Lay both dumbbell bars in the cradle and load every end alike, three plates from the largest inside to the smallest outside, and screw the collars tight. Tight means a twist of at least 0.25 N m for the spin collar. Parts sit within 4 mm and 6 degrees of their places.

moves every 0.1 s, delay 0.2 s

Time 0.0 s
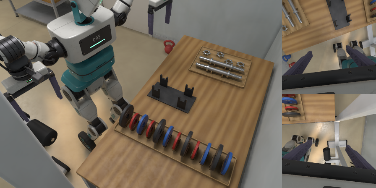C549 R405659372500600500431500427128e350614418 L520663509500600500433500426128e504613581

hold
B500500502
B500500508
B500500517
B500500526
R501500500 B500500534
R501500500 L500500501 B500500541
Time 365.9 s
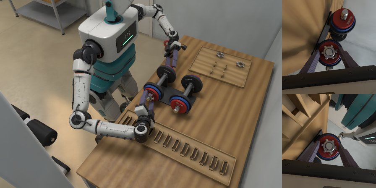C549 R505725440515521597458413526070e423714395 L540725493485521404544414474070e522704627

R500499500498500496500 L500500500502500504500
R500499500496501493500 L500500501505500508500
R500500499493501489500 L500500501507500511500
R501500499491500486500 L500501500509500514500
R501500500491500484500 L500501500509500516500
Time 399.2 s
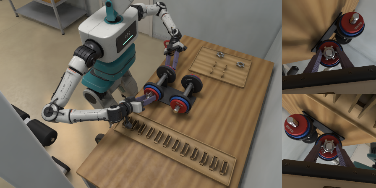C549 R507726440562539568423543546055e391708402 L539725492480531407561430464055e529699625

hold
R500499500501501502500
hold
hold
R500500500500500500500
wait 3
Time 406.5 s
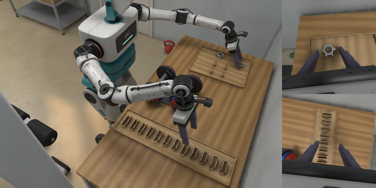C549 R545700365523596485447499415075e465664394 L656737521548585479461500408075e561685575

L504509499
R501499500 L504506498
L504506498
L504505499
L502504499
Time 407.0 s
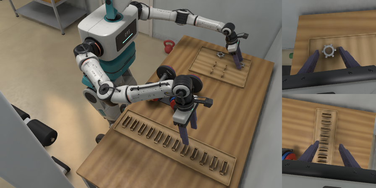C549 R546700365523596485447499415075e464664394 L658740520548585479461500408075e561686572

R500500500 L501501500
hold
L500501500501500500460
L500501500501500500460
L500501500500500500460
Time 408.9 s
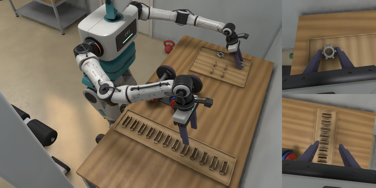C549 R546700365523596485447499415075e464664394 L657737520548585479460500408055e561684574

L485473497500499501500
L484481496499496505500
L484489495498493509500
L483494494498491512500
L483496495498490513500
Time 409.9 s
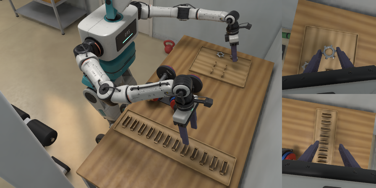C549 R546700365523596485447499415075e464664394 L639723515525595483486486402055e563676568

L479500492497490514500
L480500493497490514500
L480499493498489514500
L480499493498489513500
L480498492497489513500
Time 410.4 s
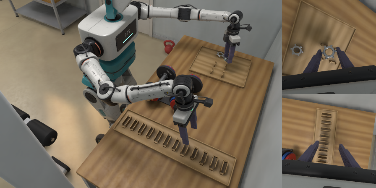C549 R546700365523596485447499415075e464664394 L628723511502598481511481402055e563673560

L480498492497489514500
L480498491498490514500
L480498492498490514500
L480498492497489514500
L480498492497489513500
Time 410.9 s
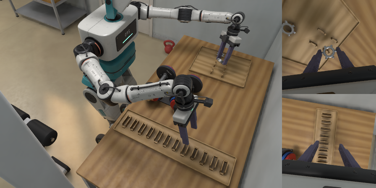C549 R546700365523596485447499415075e464664394 L617722507481595475536483408055e562671554

L480498492498490513500
L481497492497490514500
L481497491497489514500
L481496491497489514500
L481496491497489514500
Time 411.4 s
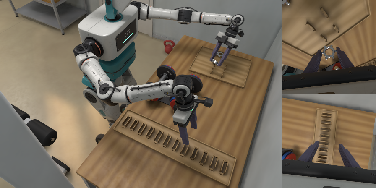C549 R546700365523596485447499415075e464664394 L607722502463586465558491419055e562675555

L480496491497489514500
L480496490497490514500
L481496490497490514500
L482497491497489514500
L482497492497489514500
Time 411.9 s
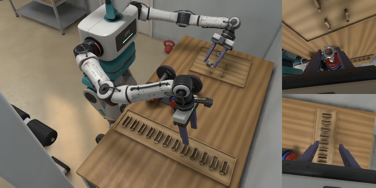C549 R546700365523596485447499415075e464664394 L596720497451572452574505433055e562685563

L482497492497490514500e493525514
L483497492497491513500
L486497493498491511500
L490497495499494508500
L493498497499496506500
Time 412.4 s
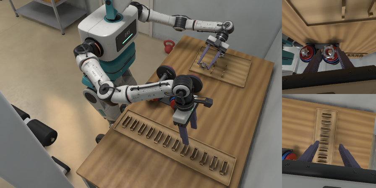C549 R546700365523596485447499415075e465664394 L587719493446557438582522448055e558697571

L497499498
hold
L500500500499500500500
hold
hold
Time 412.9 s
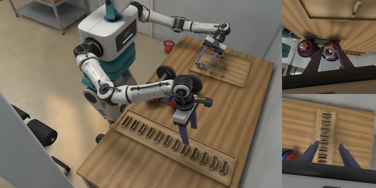C549 R546700365523596485447499415075e465664394 L584718492445552435583528452055e557699573

hold
hold
hold
L500501499
hold
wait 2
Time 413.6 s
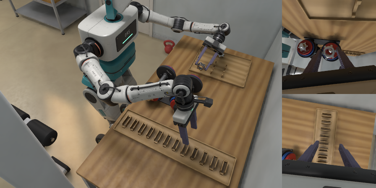C549 R546700365523596485447499415075e465664394 L584719491445552434583527452055e557699573

B500500502
B500500508
B500500517
B500500526
R501500501 L500499502 B500500535
R501500501 B500500543
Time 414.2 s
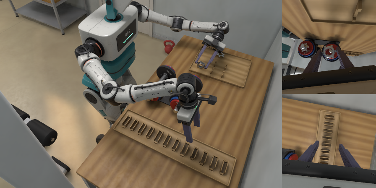C549 R553700370523596486451499413075e471664395 L585719498449552432586527456055e554699578

B500500550
B500500556
R501500501 B500500562
L500500501 B500500568
B500500572
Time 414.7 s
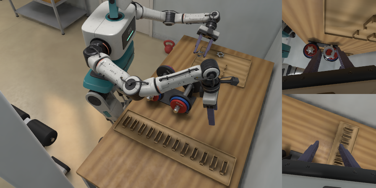C549 R581700395526596491470499405075e495664403 L587718527463552423593527475055e540699599

B500500575
B500500578
R500499500 B500500579
B500500579
B500500579
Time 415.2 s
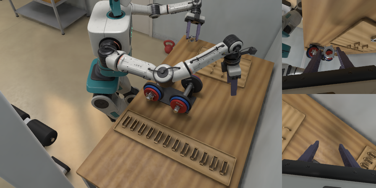C549 R612700440527596499499499400075e527664423 L578719568488552415596527503055e513699624

B500500577
B500500574
B500500571
B500500566
B500500560
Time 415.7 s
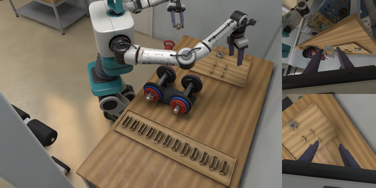C549 R628700492526596507528499404075e552664451 L558719605513552415591527531055e480700639

R500500499 B500500554
B500500548
R500500499 B500500540
R500500499 L501499499 B500500531
B500500523
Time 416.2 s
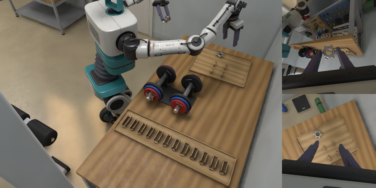C549 R630700529524596512547499412075e563664474 L539719626529552420583527548055e455700643

R500500498 B500500514
R500500498 L500500499 B500500506
hold
hold
hold
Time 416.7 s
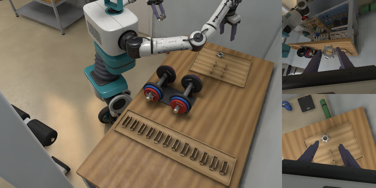C549 R629700537524596513551499414075e566664479 L534719630533552421581527552055e449700644

hold
R500507501
R501516503
R502525504
R502532505500499501500
R502535505
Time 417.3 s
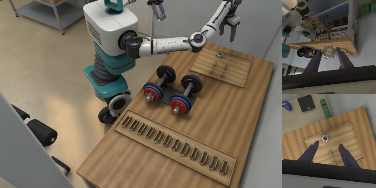C549 R629704538524596513551499414075e566668479 L534719630533552421581527552055e449700644

R501536506500499500500
R501536507500499500500
R502535507
R502535507500499500500
R502533506
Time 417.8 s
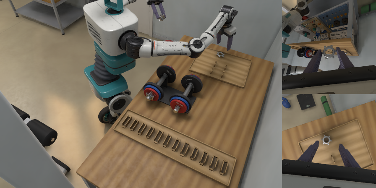C549 R630724542522597513552500415075e565677480 L534719630533552421581527552055e449699644

R502526504501499500500
R500518503
R500508501500500500500
R500502501
hold
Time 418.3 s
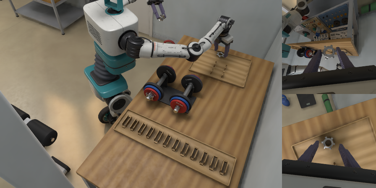C549 R631738544522597514554500416075e565683481 L534719630533552421581527552055e449700644

hold
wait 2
R500503500
R501505501
R501506501
R501506501e500498501
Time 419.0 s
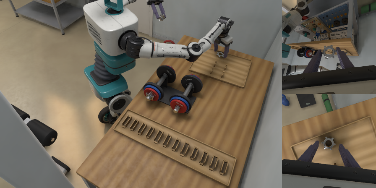C549 R631740544522597514553500415075e564683482 L534719630533552421581527552055e449700644

R502506501
R502505502
R501507501
R502506501
hold
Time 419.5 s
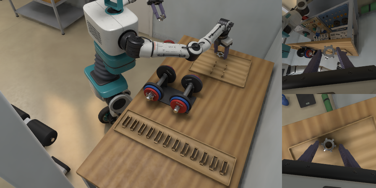C549 R632743545522597514553500415075e564683483 L534719630533552421581527552055e449699644

R500501500
hold
R500500500500500500460
R500500500500500500460
R500500500500500500460
R500500500
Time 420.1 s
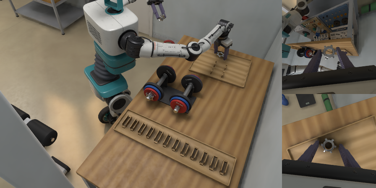C549 R632744545522597514553500416075e564684484 L534719630533552421581527552055e449699644

hold
R500500500500500500460
R500500500500500500490
R500500500500500500490
R500500500500500500490
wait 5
R498493500
R496485499
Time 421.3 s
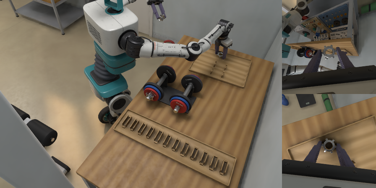C549 R632744545522597514553500415055e564684484 L534719630533552421581527552055e449699644

R495474499
R493467498
R490464498
R489466498500500501500
R487472499502503505500
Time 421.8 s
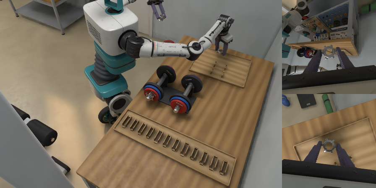C549 R630732545522597514553500415055e565679480 L534719630533552421581527552055e449699644

R485478499505505510500
R483482498506506513500
R483482497507507513500
R482482498507508513500
R482482498506508514500
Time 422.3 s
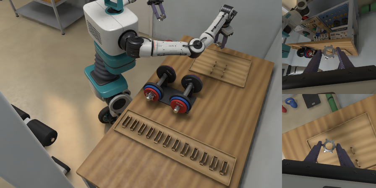C549 R621718544508598520546514412055e566675479 L534719630533552421581527552055e449699644

R481482498506507514500
R481482499507507513500
R481482499507508513500
R481482499507507514500e500497491
R482482499507507514500
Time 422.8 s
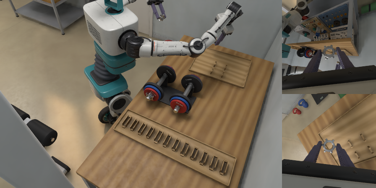C549 R611709543488594533526535410055e566674476 L534719630533552421581527552055e449699644

R482481499507507514500
R483483499506506513500
R486486499505506511500
R490490499504504508500
R493493499503502505500
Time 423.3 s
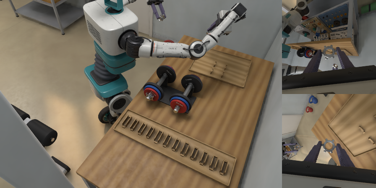C549 R601699543471583547503550413055e566675471 L534719630533552421581527552055e449699644

hold
R499499500500501501500
hold
hold
hold
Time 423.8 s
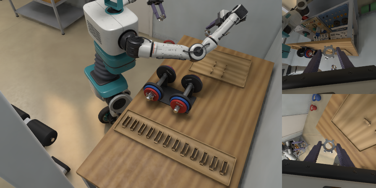C549 R598697543467579551496553415055e565675470 L534719630533552421581527552055e449699644

B500500495
B500500487
B500500479
B500500470
R500499499 L501500499 B500500462
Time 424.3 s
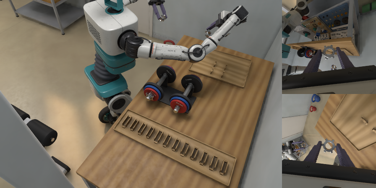C549 R599697537469580552493553415055e564675466 L538719627530552420583527549055e454699643

B500500454
R500500499 L500499499 B500500447
R500500499 B500500441
B500500436
R499499499 B500500431
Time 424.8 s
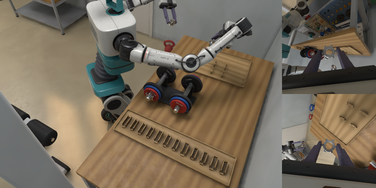C549 R600697508479580557477553418055e551675444 L556719607515552416590528533055e477699639

B500500426
L500499499 B500500423
B500500421
B500500421
L500500500 B500500421
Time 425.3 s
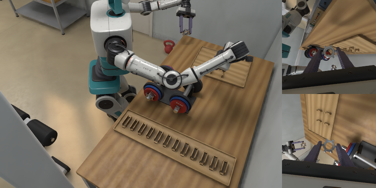C549 R590697464496579561455553428055e525676417 L577718572490552415596528505055e510699625

B500500421
B500500422
B500500425
B500500430
B500500435
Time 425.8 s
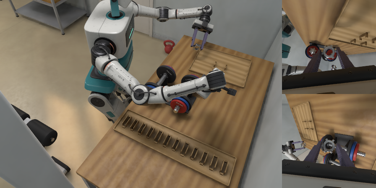C549 R566697423515579559435553445055e491676398 L586719530465552422593528476055e539699601

L500499501 B500500440
B500500445
B500500452
B500500460
L501500501 B500500469
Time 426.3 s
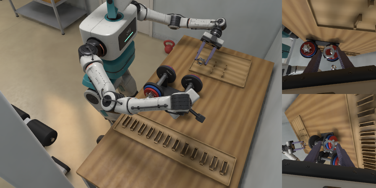C549 R542697398528579554425553461055e462676390 L585719498448552432586528456055e554699578

R501499501 B500500477
L500499501 B500500485
R501500501 L500499502
hold
hold
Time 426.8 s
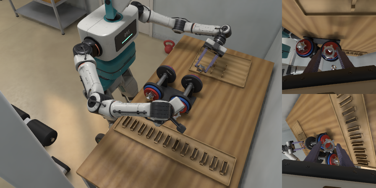C549 R532697391532579552422553467055e452675390 L583718487443552436582527450055e558699569

hold
hold
R500503502503501499500 L498502499501500503500
R501508505506502498500 L497505498503499506500
R500513506509504497500 L495508495505499509500
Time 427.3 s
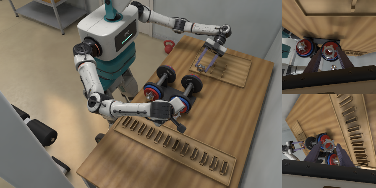C549 R532697392532579553422554468055e452676389 L583719488443551436582529450055e558699569

R499516508513506496500 L494510494506499511500
R500518510515506494500 L494509494506499510500
R500519510516506494500 L495506495505499508500
R500519510516507495500 L496504495503499505500
R500519509516507495500 L496504494502500503500
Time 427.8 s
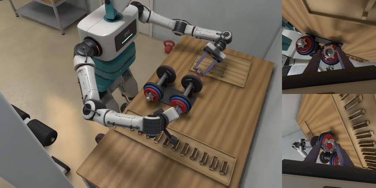C549 R533707397544561566425565490055e443690389 L580724485435547440576548456055e559699562

R500520509516507494500 L496503494
R500520509516507494500 L496501494
R499519510516506494500
R500519510515506495500 L499499499
R500515508513505496500
